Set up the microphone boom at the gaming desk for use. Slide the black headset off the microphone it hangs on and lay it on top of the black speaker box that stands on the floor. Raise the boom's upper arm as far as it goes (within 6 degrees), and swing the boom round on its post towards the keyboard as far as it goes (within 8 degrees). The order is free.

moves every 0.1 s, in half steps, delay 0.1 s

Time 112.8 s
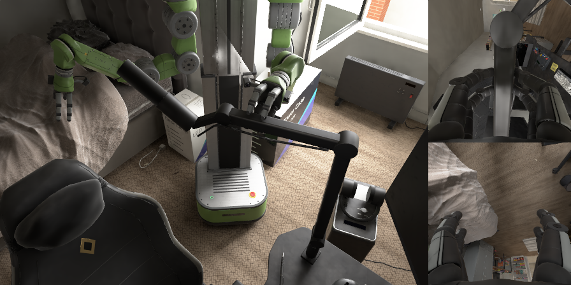C546 R341692492464592484540500409126t518426647i518574647m482574647r482426647e423677526 L519628394456500410496600502027t519529647i518485644m482485644r482528647e554687501

L493498488
hold
hold
hold
L498498496497494500500
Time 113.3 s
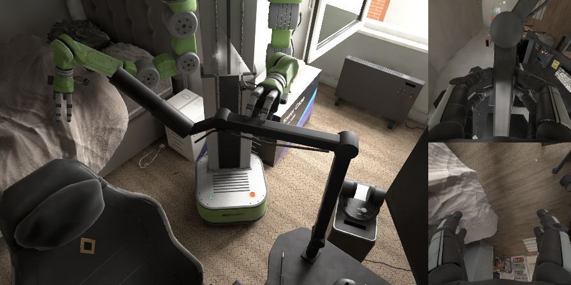C546 R341692492464592484541500409126t518426647i518574647m482574647r482426647e423677526 L519628392459501409496600503027t519529647i518485644m482485644r482528647e553686500

L495496487497490500500
L494496480500488500500
L494496480500488500500
L497496489
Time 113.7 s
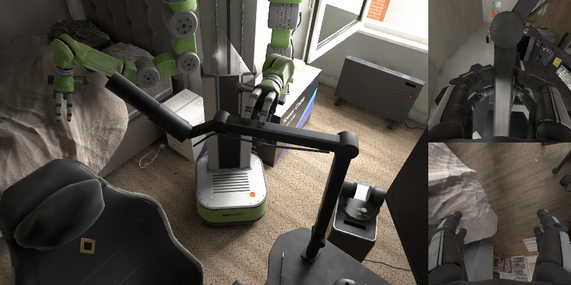C546 R341692492464592484540500409126t518426647i518574647m482574647r482426647e423677526 L518628389463501407496600502027t519529647i518485644m482485644r482528647e551685499

L500496500497496500500
Lt500470489m500527486r500459482
hold
L502496504
